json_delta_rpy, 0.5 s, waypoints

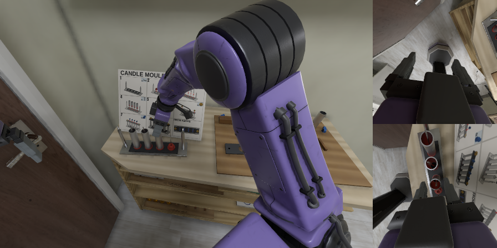R 550 -197 980, 21 27 -94, 80 -60 0, 44. L 512 186 1106, 0 0 -100, 0 -100 0, 94. Base. Head -34 43. Camera 119 -46 1426, 60 -41 -69, -56 -83 0

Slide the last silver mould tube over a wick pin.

{"right": {"position": {"x": -59.1, "y": -83.6, "z": 30.8}, "rotation": {"roll": 0.1, "pitch": 0.3, "yaw": -14.8}}, "left": {"position": {"x": -0.2, "y": -0.2, "z": 0.2}}}
